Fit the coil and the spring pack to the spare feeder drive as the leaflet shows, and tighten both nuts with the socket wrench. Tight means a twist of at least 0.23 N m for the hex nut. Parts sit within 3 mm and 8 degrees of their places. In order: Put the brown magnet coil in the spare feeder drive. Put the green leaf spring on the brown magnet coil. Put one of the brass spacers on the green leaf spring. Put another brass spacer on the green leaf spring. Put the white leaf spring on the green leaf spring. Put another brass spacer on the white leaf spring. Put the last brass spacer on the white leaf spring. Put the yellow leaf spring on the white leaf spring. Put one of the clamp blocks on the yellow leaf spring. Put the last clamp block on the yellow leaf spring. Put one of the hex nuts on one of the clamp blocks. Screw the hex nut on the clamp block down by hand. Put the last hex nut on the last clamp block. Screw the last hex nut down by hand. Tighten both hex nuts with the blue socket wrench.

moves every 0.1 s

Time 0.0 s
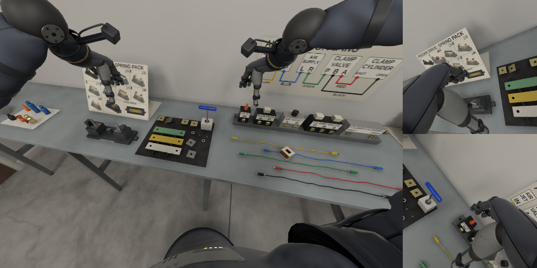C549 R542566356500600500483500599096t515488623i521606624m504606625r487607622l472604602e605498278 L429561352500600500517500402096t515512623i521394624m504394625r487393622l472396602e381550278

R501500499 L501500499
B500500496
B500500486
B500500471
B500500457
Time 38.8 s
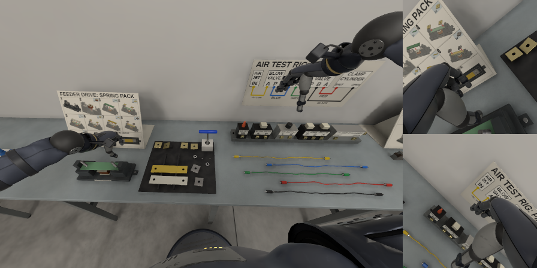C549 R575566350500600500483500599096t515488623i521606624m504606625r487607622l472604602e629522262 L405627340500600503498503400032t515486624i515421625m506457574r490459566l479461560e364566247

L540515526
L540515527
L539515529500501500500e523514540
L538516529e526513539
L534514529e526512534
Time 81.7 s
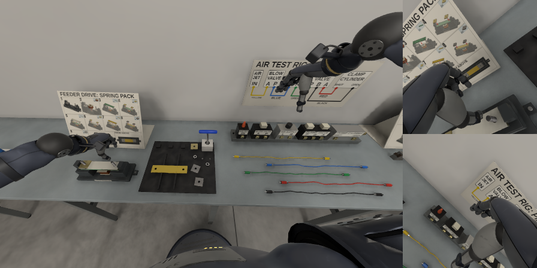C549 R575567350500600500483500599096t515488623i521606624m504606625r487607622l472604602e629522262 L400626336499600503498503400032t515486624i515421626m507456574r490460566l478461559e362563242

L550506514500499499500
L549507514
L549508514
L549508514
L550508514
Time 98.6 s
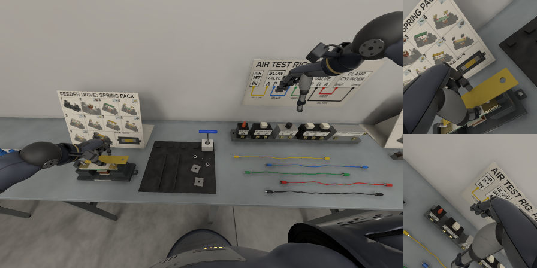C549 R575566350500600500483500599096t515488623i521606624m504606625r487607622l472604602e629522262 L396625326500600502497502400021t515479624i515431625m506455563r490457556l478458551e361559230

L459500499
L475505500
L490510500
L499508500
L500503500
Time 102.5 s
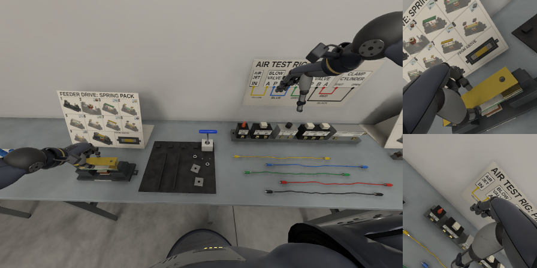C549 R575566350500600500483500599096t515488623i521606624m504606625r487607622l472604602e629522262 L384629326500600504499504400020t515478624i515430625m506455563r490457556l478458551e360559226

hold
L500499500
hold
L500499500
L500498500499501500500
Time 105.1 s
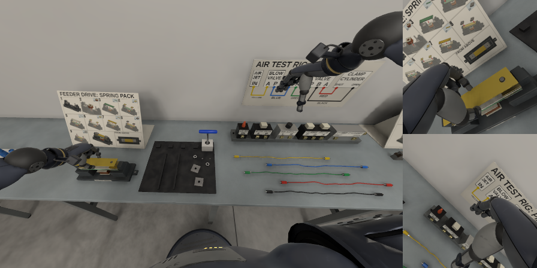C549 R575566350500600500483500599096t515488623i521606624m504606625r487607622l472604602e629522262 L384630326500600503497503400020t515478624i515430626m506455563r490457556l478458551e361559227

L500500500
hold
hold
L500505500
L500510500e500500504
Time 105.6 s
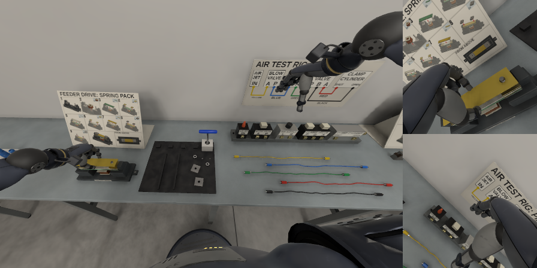C549 R575566350500600500483500599096t515488623i521606624m504606625r487607622l472604602e629522262 L384632326500600503497503400020t515478624i515430626m506455563r490457556l478458551e361559227

L500511500e500499505
L500509500t501491498i501509498
L501506500t500497500i500503500
Lt500501500i500499500
Lt500502500i500498500
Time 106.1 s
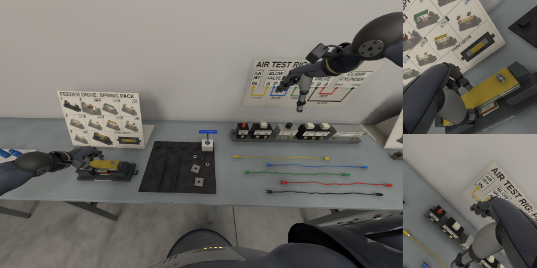C549 R575567350500600500483500599096t515488623i521606624m504606625r487607622l472604602e629522262 L384635326500600503497503400022t515479624i515429626m506455563r490457556l478458551e361560229

Lt500503500i500497500
Lt500504500i500496500
Lt500506500i500493500m500501505r500502504l500502504
Lt500504500m500501506l500501503
Lm500500506r500502507l501502506
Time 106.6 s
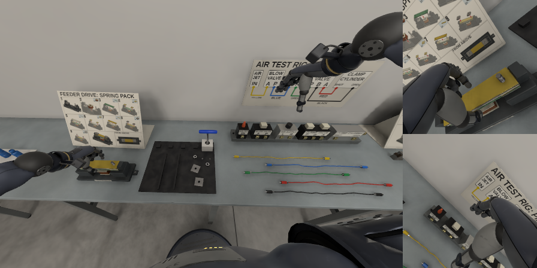C549 R575567350500600500483500599096t515488623i521606624m504606625r487607622l472604602e629522262 L384635326500600503497503400031t515485624i515422626m506456566r490458559l478460553e361560229

Lm500500506r500500504l501501503
Lm500500506r500500502l500500502
Lr500500502l500500502
Ll501501502
Lr500500502l501501503
Lr500500502
L500499500
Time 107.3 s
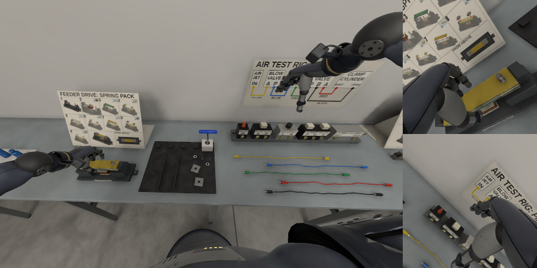C549 R575566350500600500483500599096t515488623i521606624m504606625r487607622l472604602e629522262 L384635326500600503497503400032t515486624i515421626m506456574r490459565l479461559e361560229

L500493500r500501501
L502487500r500501501
L513486500500501500500
L526489500499503500500
L539494501499504500500
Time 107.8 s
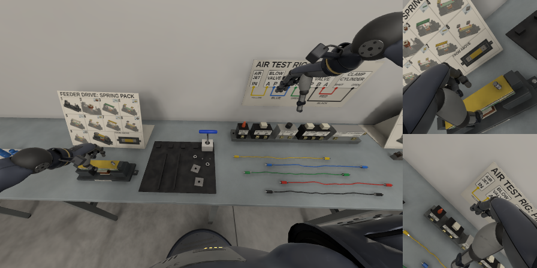C549 R575566350500600500483500599096t515488623i521606624m504606625r487607622l472604602e629522262 L388630326500600503496503400032t515486624i515421626m506456574r490460566l479461559e361559229

L548499502500504500500
L553501502500504500500
L553502502500505500500
L553504502499505500500
L552506502499505500500e508511534
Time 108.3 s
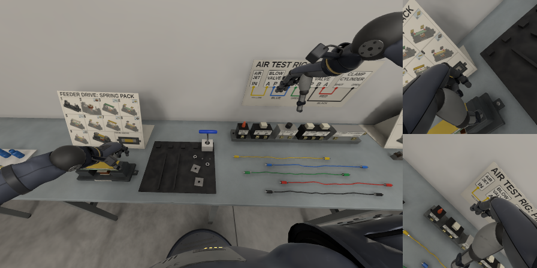C549 R575566350500600500483500599096t515488623i521606624m504606625r487607622l472604602e629522262 L417630327500600502487502401032t515486624i515421626m506456574r490460566l479461559e363565241

L552507502500506500500
L552507502500506500500
L553507501499505500500
L552506501500505500500
L552507501500505500500e524517538
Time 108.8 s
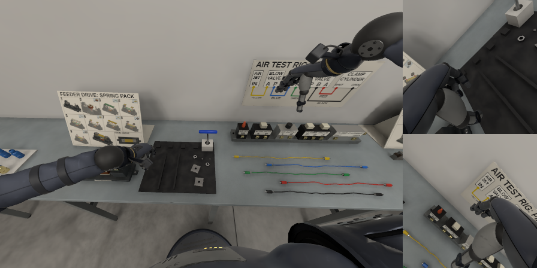C549 R575567350500600500483500599096t515488623i521606624m504606625r487607622l472604602e629522262 L445634328500600501477501403032t515486624i515421626m506456574r490460566l479461559e371574261

L552507501500505500500e527516538
L552507502500505500500e530516537
L552507502499505500500
L552506502499505500500
L551507501500505500500
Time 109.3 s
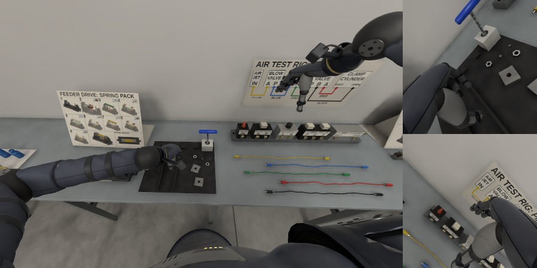C549 R575566350500600500483500599096t515488623i521606624m504606625r487607622l472604602e629522262 L473638329500600500468500405032t515486624i515421626m506456574r490460566l479461559e388582280

L549507501500505500500e537512526
L544507501500505500500e534509522
L529509501e524508513
L514512500
L504507500
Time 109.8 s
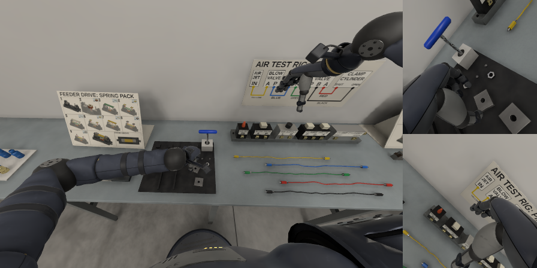C549 R575567350500600500483500599096t515488623i521606624m504606625r487607622l472604602e628522262 L492643329499600500462500407032t515486624i515421626m506456574r490460566l479461559e403588289

hold
hold
hold
L500506499
L500512499
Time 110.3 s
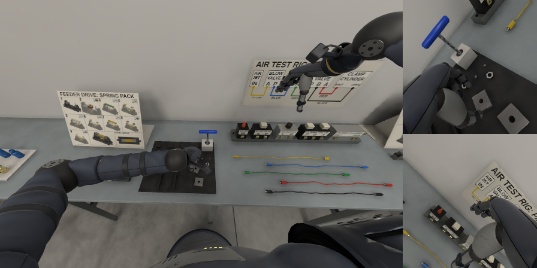C549 R575566350500600500483500599096t515488623i521606624m504606625r487607622l472604602e628522262 L492644329500600500462500407032t515486624i515421626m506456574r490460566l479461559e403589289

L500515499
L500515500
L500514500
L500510500
hold
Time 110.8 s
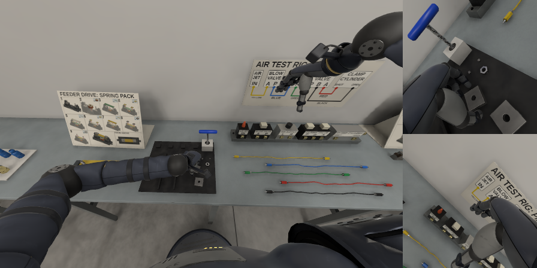C549 R575566350500600500483500599096t515488623i521606624m504606625r487607622l472604602e629522262 L492652329500600500462500407032t515486624i515421626m506456574r490460566l479461559e404593287

hold
hold
Lt500495500i500505500
hold
Lt500495500i500506500
Lt500496500i500506500
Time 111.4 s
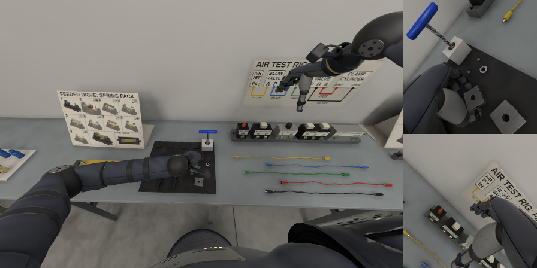C549 R575566350500600500483500599096t515488623i521606624m504606625r487607622l472604602e629522262 L492652329500600500462500407026t515482624i515425626m506456574r490460566l479461559e404593287

Lt500496500i500506500
Lt500496500i500507500
Lt500500499i500503500
Lt500495499i500507498m500500499r500500499
Lt501489498i502512497m500500497r500500497l500500498
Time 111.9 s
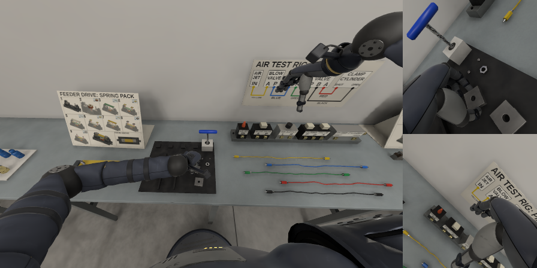C549 R575566350500600500483500599096t515488623i521606624m504606625r487607622l472604602e629522262 L492652329500600500462500407021t515480624i515431626m506456574r490460566l479461559e404593287

Lt501484497i502515496l501500497
Lm500500497r500500497
Lt501484497m500500497r500500497l501499497
L500500500m500500497r500500497
Lm500500497r500500497l500500498
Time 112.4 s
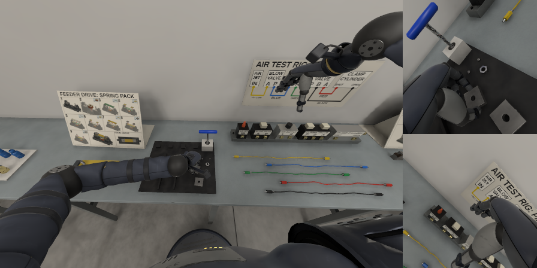C549 R575566350500600500483500599096t515488623i521606624m504606625r487607622l472604602e629522262 L492652329500600500462500407020t515479624i515431626m506456569r490460561l479460555e404593287

Lm500500497r500500497l500500498
hold
Lm500500497r500499497l500499498
L499496500
L497488500
L489483500m500499498r499499499l500499499e488488500
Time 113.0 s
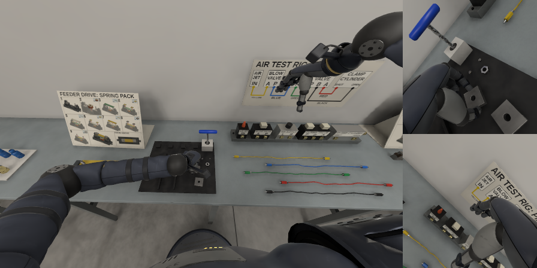C549 R575566350500600500483500599096t515488623i521606624m504606625r487607622l472604602e628522262 L492650329500600500463500407020t515479624i515431626m506456564r491459557l479460552e404592287

L476482499500498499500e478484494
L463484499500496500500
L453485499500496500500i502515496r500498499l500499499
L447486499500496500500
L446485499500496500500e461478470
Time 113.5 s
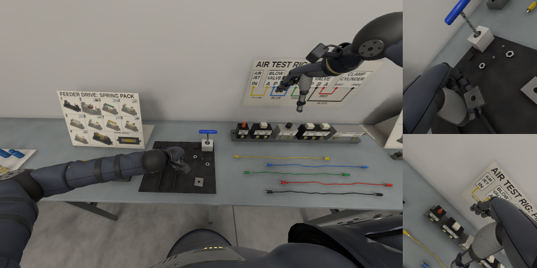C549 R575567350500600500483500599096t515488623i521606624m504606625r487607622l472604602e629522262 L474642329500600500467500406020t515479624i515431625m506455563r490458556l478458551e387583278

L447485498499495500500e464477468
L447486499499495500500e467477466
L447486499500496500500e470478463
L447485499500496500500e473477462
L446486498500495500500
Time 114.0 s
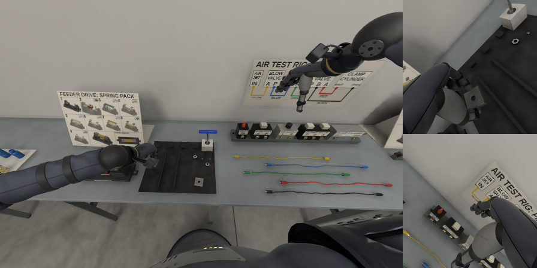C549 R575567350500600500483500599096t515488623i521606624m504606625r487607622l472604602e629522262 L443634328501600500476500403020t515479624i515431625m506455563r490457556l478458551e370571260

L446486499500495500500
L446486499500495500500
L447485499499495500500
L447486499499496500500
L446488499500496500500
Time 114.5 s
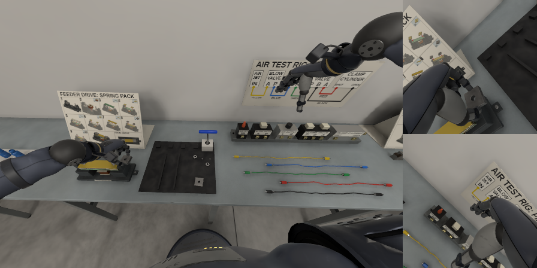C549 R575567350500600500483500599096t515488623i521606624m504606625r487607622l472604602e629522262 L414626327501600500485500401020t515479624i515431625m506455563r490457556l478458551e362562240

L445491499500495500500
L445495499500495500500
L445497499500495500500
L444498499500495501500
L446498499500495501500
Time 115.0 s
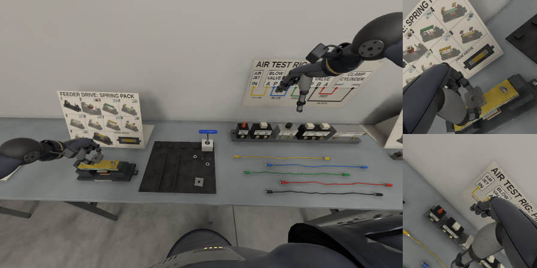C549 R575567350500600500483500599096t515488623i521606624m504606625r487607622l472604602e629522262 L384624327501600500494500400020t515479624i515431625m506455563r490457556l478458551e361558228

L449498499500496500500
L461501499500497500500
L479508500
L493510500500499501500
hold
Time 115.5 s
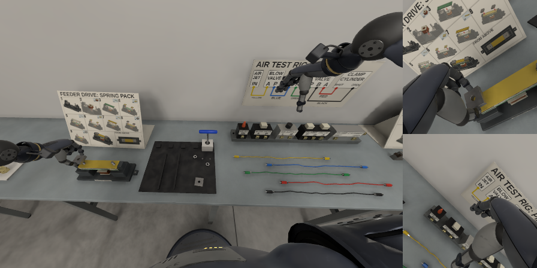C549 R575566350500600500483500599096t515488623i521606624m504606625r487607622l472604602e629522262 L367626327501600500498500400020t515479624i515431625m506455563r490457556l478458551e361558226

hold
hold
hold
L499501500500500499500
L499502500
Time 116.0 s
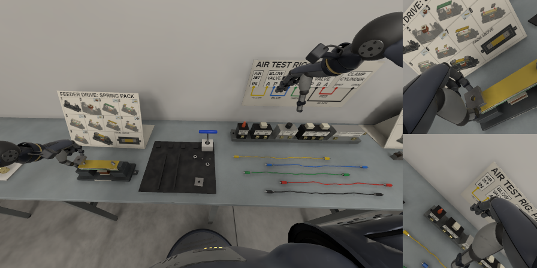C549 R575566350500600500483500599096t515488623i521606624m504606625r487607622l472604602e629522262 L367626327501600500499500400020t515479624i515431625m506455563r490457556l478458551e360558226

L500502500
L501502500
L500503500t502485497
L500503500
hold
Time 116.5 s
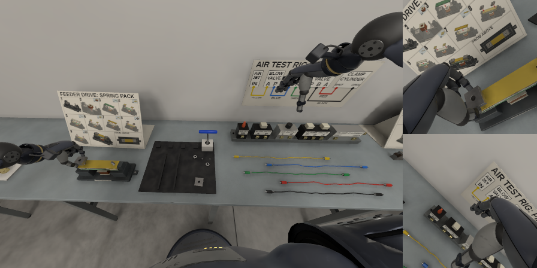C549 R575567350500600500483500599096t515488623i521606624m504606625r487607622l472604602e629522262 L367628327501600500499500400020t515479624i515431625m506455563r490457556l478458551e360558226

hold
hold
L500504499
L500509499
L500510500
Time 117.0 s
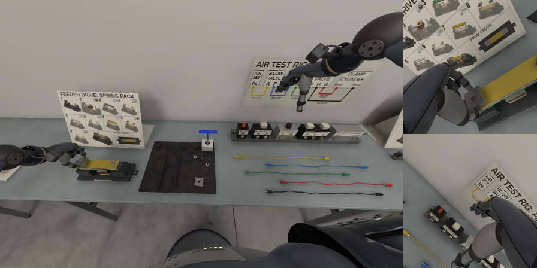C549 R575567350500600500483500599096t515488623i521606624m504606625r487607622l472604602e629522262 L367631327501600500498500400020t516479624i515431625m506455563r490457556l478458551e360559227

L500508500501500499500t501488498i501511498
L500505500t500496499i500504499
L500501500500500500500t500501500i500499500
Lt500502500i500498500
Lt500503500i500497500
